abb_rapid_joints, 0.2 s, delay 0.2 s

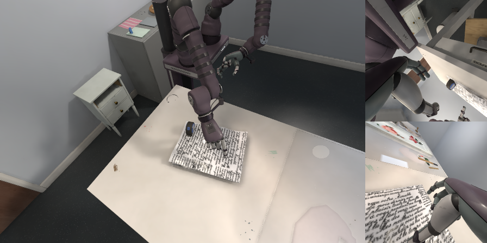R joints 22 20 -20 105 -17 1 10, 509 -638 1003, 10 -1 -99, 80 -60 9, 82, tips 17 -24 137, 15 110 140, 6 35 80, -9 32 70, -22 32 62. L joints -15 46 13 113 63 52 115, 362 -214 1031, 16 -98 -10, 92 11 38, 67, tips 15 -1 140, 24 -83 141, 6 -83 141, -9 -32 70, -22 -32 62. Torso joints 594. Camera 664 -994 1754, -40 42 -81, 83 54 -13
T_ROB_R: MoveAbsJ [22.4,20.3,-20.5,104.8,-17.2,1.0,10.0], vmax, fine, tool0;
T_ROB_R: g_MoveTo 81.8;
T_ROB_R: Set_thumb [16.7,-24.5,137.0];
T_ROB_R: Set_index [15.4,109.7,140.3];
T_ROB_R: Set_middle [6.3,34.9,80.1];
T_ROB_R: Set_ring [-8.9,32.1,70.1];
T_ROB_R: Set_little [-22.3,31.7,62.4];
T_ROB_L: MoveAbsJ [-15.5,45.5,12.5,113.1,63.1,52.3,115.3], vmax, fine, tool0;
T_ROB_L: g_MoveTo 66.6;
T_ROB_L: Set_thumb [14.9,-1.2,139.6];
T_ROB_L: Set_index [23.9,-82.7,140.9];
T_ROB_L: Set_middle [6.0,-82.9,140.9];
T_ROB_L: Set_ring [-9.0,-32.3,70.1];
T_ROB_L: Set_little [-22.0,-31.6,62.4];
Set_torso [594.5];

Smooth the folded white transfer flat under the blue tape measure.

T_ROB_R: MoveAbsJ [60.9,19.8,19.9,99.0,-11.8,9.6,-17.7], vmax, fine, tool0;
T_ROB_R: g_MoveTo 82.1;
T_ROB_R: Set_thumb [16.3,-24.7,136.9];
T_ROB_R: Set_index [15.4,110.6,140.3];
T_ROB_R: Set_middle [6.3,34.9,80.2];
T_ROB_R: Set_ring [-8.8,32.0,69.9];
T_ROB_R: Set_little [-22.2,31.8,62.3];
T_ROB_L: g_MoveTo 66.7;
T_ROB_L: Set_thumb [15.0,-0.9,139.3];
T_ROB_L: Set_index [23.8,-83.3,140.8];
T_ROB_L: Set_ring [-8.9,-32.3,70.2];
T_ROB_L: Set_little [-22.0,-32.2,61.7];
